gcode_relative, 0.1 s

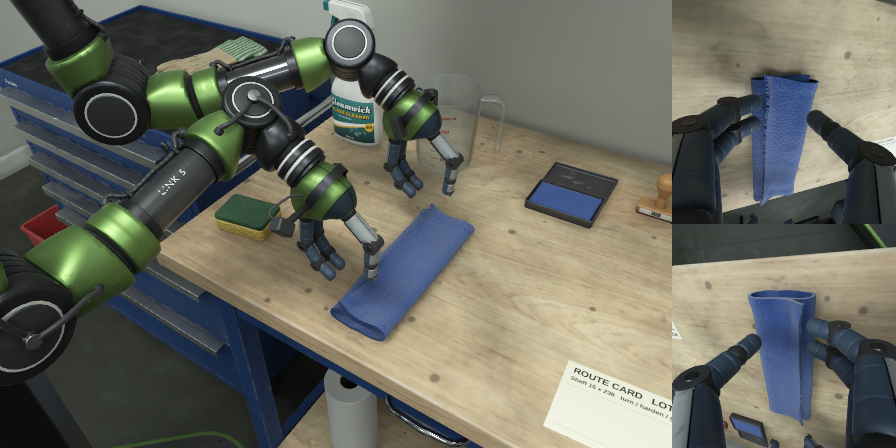R 476 -25 982, 23 -21 -95, -70 65 -31, 42, tips 0 -30 145, 12 29 147, -12 29 146. L 627 127 981, 22 -21 -95, 69 -66 31, 43, tips 0 30 145, 12 -29 146, -12 -29 146. Camera 409 -573 1520, 7 76 -64, 99 -15 -7

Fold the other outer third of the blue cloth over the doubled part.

T1 G91 G1 X-2.2 Y1.9 Z12.2 A0.5 B0.9 C0.0 S42.9
T2 G91 G1 X-2.5 Y1.7 Z12.5 A0.6 B0.8 C0.0 S42.4
